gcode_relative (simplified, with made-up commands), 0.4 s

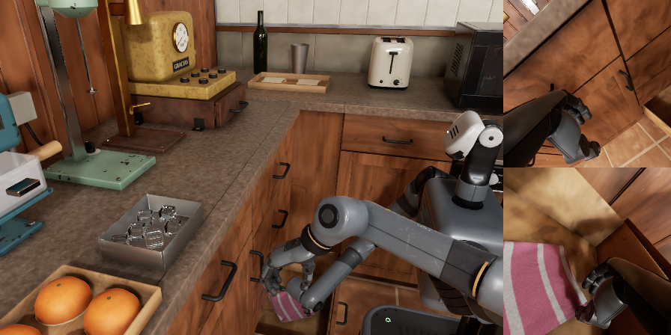R 418 -194 140, -11 2 -99, -38 -93 2, 33, tips 17 22 124, 26 71 125, 6 72 125, -15 72 121. L 428 291 725, -8 0 -100, -100 0 8, 42, tips 17 -17 123, 26 -76 125, 6 -76 125, -15 -76 121. Camera 328 882 1301, 27 -85 -44, -96 -29 -1

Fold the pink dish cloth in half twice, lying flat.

T1 G91 G1 X2.9 Y1.6 Z-11.1 A0.6 B-0.1 C0.2 S32.4
T2 G91 G1 X-0.1 Y0.1 Z0.0 A0.0 B0.0 C0.0 S41.8
